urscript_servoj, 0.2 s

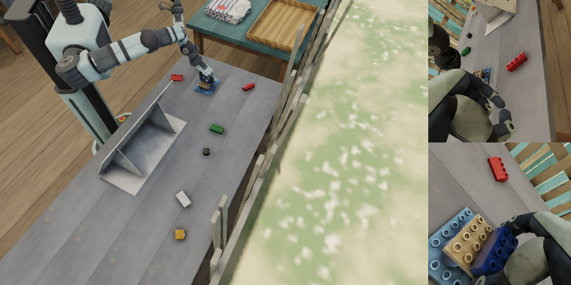R joints 103 -18 52 61 71 5 22, 570 20 37, 1 0 -100, 86 -50 1, 60, tips 12 2 104, 20 75 105, 5 75 105, -8 36 47. L joints 148 28 -15 111 -26 -40 -94, 421 261 129, 0 0 -100, -12 99 0, 0, tips 15 -31 90, 15 -48 92, 6 -36 62, -8 -34 55. Torso joints 630. Base. Camera 550 -919 945, 3 52 -86, 100 -5 1
servoj([1.7940, -0.3201, 0.9064, 1.0732, 1.2465, 0.0849, 0.3770]) # right
rq_move(64) # right
set_thumb([0.012, 0.002, 0.104]) # right
set_index([0.020, 0.075, 0.105]) # right
set_middle([0.005, 0.075, 0.105]) # right
set_ring([-0.008, 0.036, 0.047]) # right
servoj([2.5845, 0.4934, -0.2564, 1.9405, -0.4597, -0.6942, -1.6435]) # left
rq_move(255) # left
set_thumb([0.015, -0.031, 0.090]) # left
set_index([0.015, -0.048, 0.092]) # left
set_middle([0.006, -0.036, 0.062]) # left
set_ring([-0.008, -0.034, 0.055]) # left
set_torso([0.630])
set_base([0.000, 0.000, 0.0000])

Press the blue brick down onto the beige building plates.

servoj([1.7923, -0.3207, 0.9056, 1.0710, 1.2452, 0.0834, 0.3746]) # right
rq_move(63) # right
set_thumb([0.012, 0.001, 0.104]) # right
set_index([0.020, 0.077, 0.106]) # right
set_middle([0.004, 0.076, 0.105]) # right
servoj([2.5854, 0.4933, -0.2571, 1.9415, -0.4599, -0.6940, -1.6440]) # left
rq_move(253) # left
set_middle([0.006, -0.036, 0.061]) # left
set_base([0.000, 0.000, 0.0001])
